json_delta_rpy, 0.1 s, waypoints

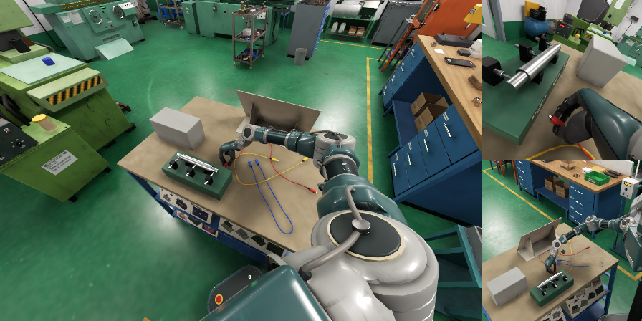R 580 -223 38, -17 24 -96, 82 57 0, 10, tips 15 31 125, 24 57 126, 6 55 125, -10 42 56, -22 42 51. Base. Head -30 52. Camera 119 -43 689, 53 -30 -79, -50 -87 0

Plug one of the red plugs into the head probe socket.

{"arm": {"position": {"x": -3.7, "y": 7.7, "z": 3.8}, "rotation": {"roll": -7.3, "pitch": -5.2, "yaw": 1.2}, "grip": 0.00, "thumb": {"thumb_x": 1.8, "thumb_y": 16.7, "thumb_z": -5.1}, "index": {"index_x": -1.9, "index_y": -8.8, "index_z": -3.0}, "middle": {"middle_x": -0.1, "middle_y": -6.7, "middle_z": -2.9}, "ring": {"ring_x": -0.2, "ring_y": 0.3, "ring_z": -0.3}, "little": {"little_x": 0.4, "little_y": 0.0, "little_z": 0.0}}, "base": {"forward": -0.3, "left": -0.3, "turn_left": 0.0}, "head": {"pan": 0.1, "tilt": 0.0}}
